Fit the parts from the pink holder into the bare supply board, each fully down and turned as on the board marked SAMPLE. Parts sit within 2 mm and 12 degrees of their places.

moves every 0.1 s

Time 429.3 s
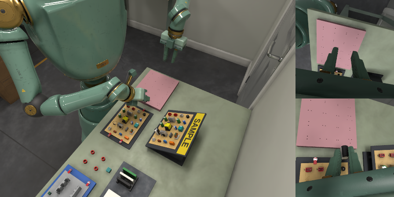C551 R502674388553575539585455471017e402646359 L530660437490598486586501449030e547602516

R486498489489489498500
R486499488489489498500e491496491
R486499488489489497500
R487498489489489497500
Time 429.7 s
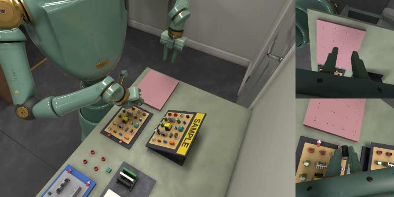C551 R496674383550580534586449494017e398644355 L530660437490598486586501449030e547602516

R486499489489490498500
R485499489489490498500
R485498488489489498500
R486498488489489498500
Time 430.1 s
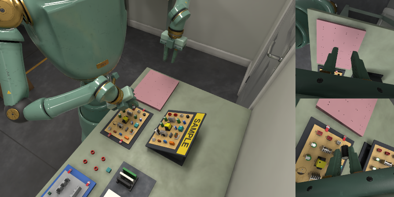C551 R490673378548583528583447517017e394641350 L530660437490598486586501449030e547602516

R486499490489489497500
R487500492489490497500
R491500495493494498500
hold
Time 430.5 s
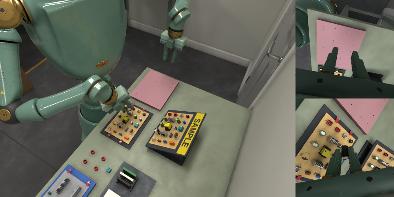C551 R485673375548585523578447533017e389639348 L530660437490599486586501449030e547602516

hold
hold
R494499498495495499500
R488499494490490498500
R486500493489489497500
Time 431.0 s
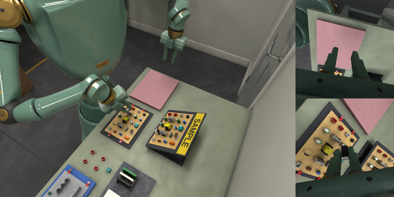C551 R483673374548586520574449543017e387638347 L530660437490598486586501449030e547602516

R486501492489489497500
R486501492488489497500
R487500493488489497500
R487500493488489497500
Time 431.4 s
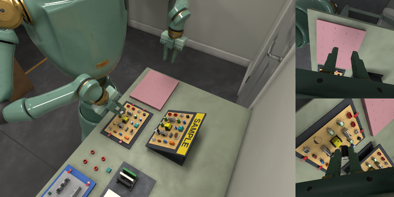C551 R477673371549586513563455563017e380635345 L530660437490598486586501449030e547602516

R487499492488489497500
R486500492488488497500
R487501493489489497500
R491502496489491498500
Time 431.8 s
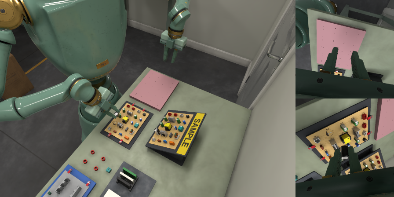C551 R471673368551586506549465580017e373632344 L530660437490598486586501449030e547602516

R494504499489492500500
R496505501488492501500
R497504502488492501500
R497504502488493501500
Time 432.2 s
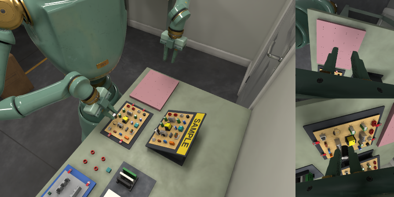C551 R469675368551586497538481590017e373633344 L530660437490599486586501449030e547602516

R496505501488493501500
R496505501488492501500
R496505501489493501500
R498508500494496500500
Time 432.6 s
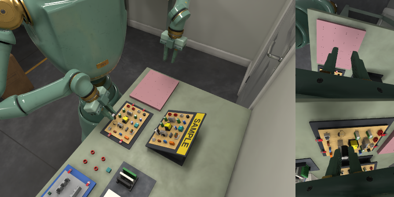C551 R467678369550586487528498596017e373634346 L530660437490599486586501449030e547602516

R499512500
R500513500
R501512500
R501510501
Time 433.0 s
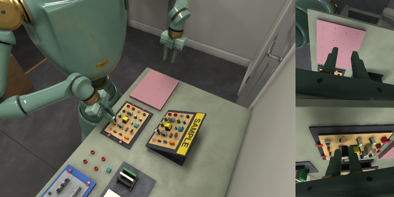C551 R468683369550585487527499596017e373635347 L530660437490599486586501449030e547602516

R501507501
R500504500
R500503500
hold
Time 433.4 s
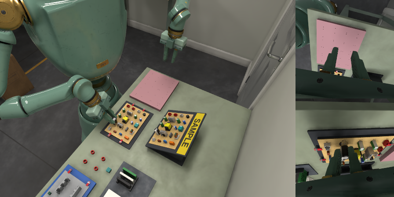C551 R468686369550585487527499596017e373636348 L530660437490599486586501449030e547602516

R500500500
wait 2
R499500500
R498502499
hold
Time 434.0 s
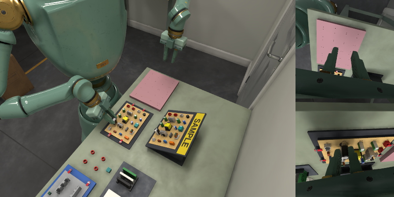C551 R468686368551585487527499596017e372636348 L530660437490599486586501449030e547602516

R499501500
R499501500
R500501500
R500501500
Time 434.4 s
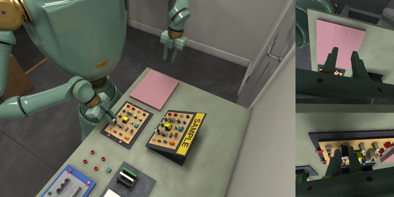C551 R467687368551585487527499596017e372636348 L530660437490599486586501449030e547602516

hold
R500501500
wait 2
R500501501
hold
R500500502
hold
R501500501
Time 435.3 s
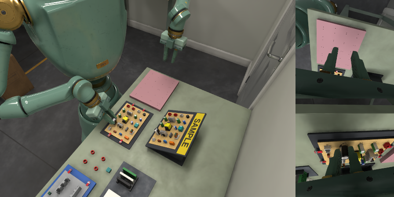C551 R467687369550585487527499596017e372636348 L530660437490599486586501449030e547602516

R501501501
R500501501
hold
hold
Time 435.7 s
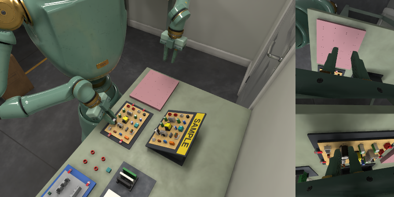C551 R467687369550585487527499596017e372636349 L530660437490599486586501449030e547602516

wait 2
R500500500
hold
R500501500
hold
R500501500
hold
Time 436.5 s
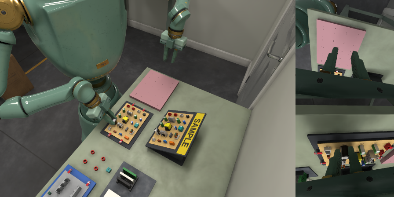C551 R467688369551585487527499596017e372636349 L530660437490599486586501449030e547602516

hold
R500500500499500500514
R500500500500500500507
R500499500500500500496
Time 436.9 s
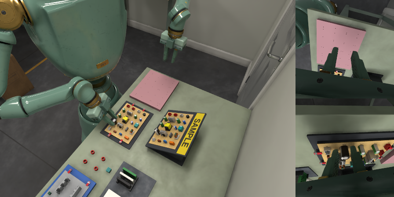C551 R468688369550585487527499596024e372636349 L530660437490599486586501449030e547602516

R500498500
R496493501500500500497
R492488502
R491485502
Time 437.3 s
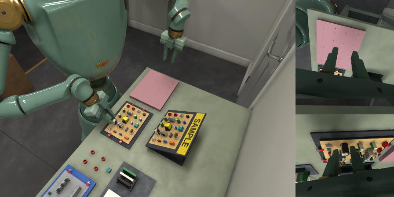C551 R465684369551585487527499596024e371635348 L530660437490599486586501449030e547602516

R492485502500500500503
R493485502
R493485502
R494486502
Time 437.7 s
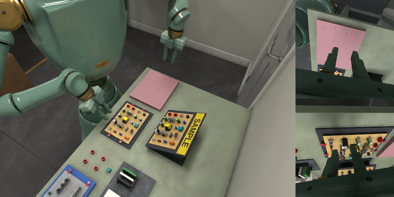C551 R462678370551585486527499596027e368633347 L530660437490599486586501449030e547602516

R495488501500500500503
R497491501
R498494501
hold
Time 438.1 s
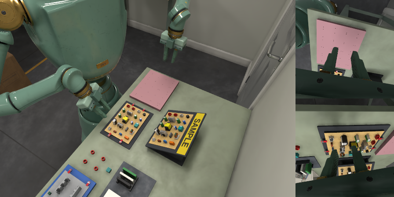C551 R461674370551585487527499596030e367633347 L530660437490599486586501449030e547602516

hold
hold
R494491489502502505510
R488483477504504509520e502481481
R486480473504505510500e501477478
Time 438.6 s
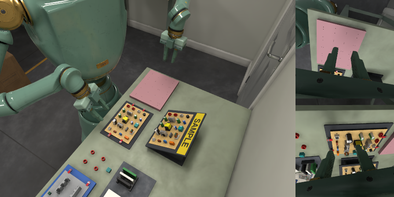C551 R458671366545589488529498596050e368629343 L530660437490598486586501449030e547602516

R486481472504505510510e501477480
R486481473504505511500
R486481474504505511507
R487483477504505509500
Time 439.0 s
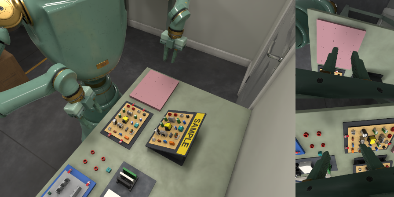C551 R452663354530595490537498593067e368619335 L530660437490599486586501449030e547602516

R489486481503504508503
R492490486502503506500
R495493491501502504500
R497497496
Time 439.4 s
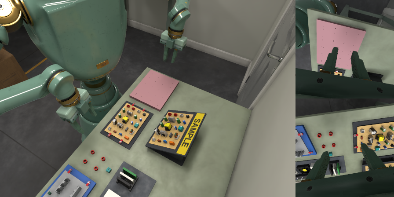C551 R449658348521597493541498591070e368613331 L530660437490599486586501449030e547602516

R499499499
hold
hold
hold
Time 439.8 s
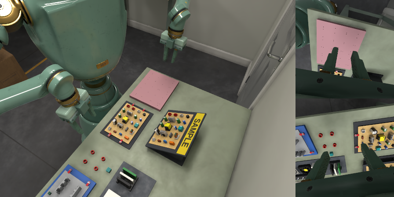C551 R449658347521598493542498591070e368613331 L530660437490599486586501449030e547602516

hold
hold
hold
hold
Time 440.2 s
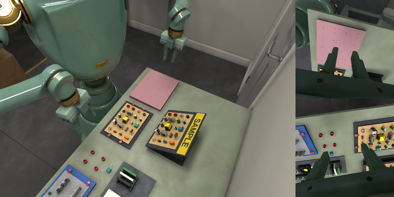C551 R449658347521598493542498591070e368613331 L530660437490599486586501449030e547602516

done
